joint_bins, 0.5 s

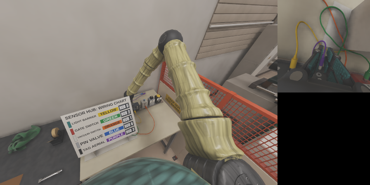R joints 117 20 20 107 -43 -32 35, 645 -175 925, -19 13 -97, 2 99 12, 14. Torso joints 818. Base. Camera 127 -36 1676, 69 -32 -65, -42 -91 0

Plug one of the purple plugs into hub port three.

126 127 131 122 130 124 125 1 128 128 128 128
